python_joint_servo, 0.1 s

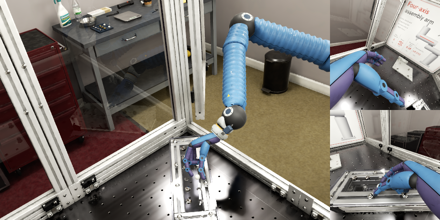R joints -43 127 43 107 46 -51 148, 880 -370 102, 60 39 -70, 54 -84 0, 15, tips 17 19 145, 16 62 142, 6 35 74, -9 33 63. L joints 70 12 -24 118 11 -104 105, 787 66 339, 66 -63 -40, -67 -74 6, 116, tips 15 27 139, 23 -111 142, 6 -111 142, -11 -111 137. Torso joints 230. Camera 1356 203 909, -45 -68 -58, -78 61 -11
right.servo_j([-0.751, 2.216, 0.754, 1.863, 0.804, -0.884, 2.577])
right.gripper.move(0.015)
right.move_thumb(0.017, 0.019, 0.145)
right.move_index(0.016, 0.062, 0.142)
right.move_middle(0.006, 0.035, 0.074)
right.move_ring(-0.009, 0.033, 0.063)
left.servo_j([1.221, 0.217, -0.411, 2.061, 0.198, -1.810, 1.833])
left.gripper.move(0.116)
left.move_thumb(0.015, 0.027, 0.139)
left.move_index(0.023, -0.111, 0.142)
left.move_middle(0.006, -0.111, 0.142)
left.move_ring(-0.011, -0.111, 0.137)
torso.move(0.230)

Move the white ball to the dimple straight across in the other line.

right.servo_j([-0.738, 2.214, 0.753, 1.865, 0.820, -0.886, 2.562])
right.gripper.move(0.020)
right.move_thumb(0.015, 0.016, 0.145)
right.move_index(0.015, 0.067, 0.142)
right.move_middle(0.006, 0.033, 0.078)
right.move_ring(-0.009, 0.032, 0.069)
